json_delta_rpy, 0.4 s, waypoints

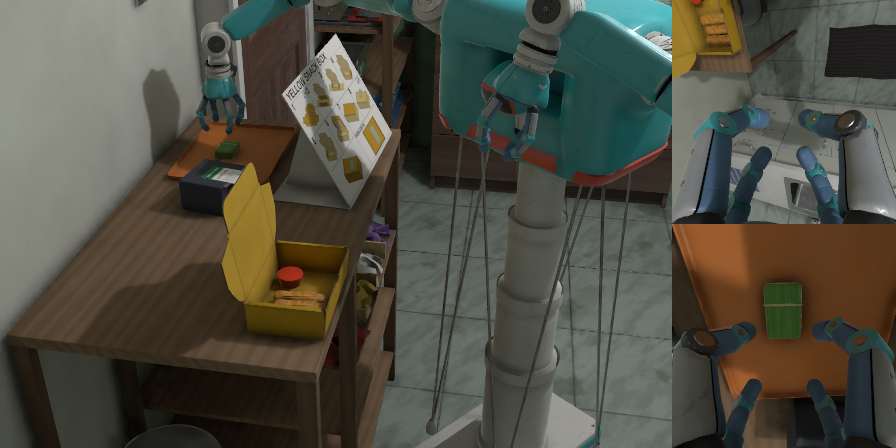R 309 -741 97, 1 -1 -100, 19 98 -1, 67, tips 0 -40 123, 40 0 123, 0 40 123, -40 0 123. L 398 200 392, 33 -12 -94, -93 15 -34, 38, tips 0 26 123, 26 0 123, 0 -25 123, -26 0 123. Base. Camera 1333 959 953, -54 -67 -51, -77 64 -2

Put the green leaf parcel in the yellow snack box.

{"right": {"position": {"x": -10.8, "y": -14.8, "z": -8.2}, "rotation": {"roll": 0.5, "pitch": 0.4, "yaw": 0.0}, "thumb": {"thumb_x": 0.0, "thumb_y": 0.7, "thumb_z": 0.2}, "index": {"index_x": 0.1, "index_y": 0.0, "index_z": -0.1}, "middle": {"middle_x": 0.0, "middle_y": -0.2, "middle_z": 0.1}, "ring": {"ring_x": -0.2, "ring_y": 0.0, "ring_z": -0.1}}, "left": {"position": {"x": 0.2, "y": 0.2, "z": 0.1}, "thumb": {"thumb_x": 0.0, "thumb_y": -0.6, "thumb_z": 0.3}, "index": {"index_x": 0.1, "index_y": 0.0, "index_z": 0.0}, "middle": {"middle_x": 0.0, "middle_y": 0.1, "middle_z": 0.1}, "ring": {"ring_x": -0.1, "ring_y": 0.0, "ring_z": -0.1}}}
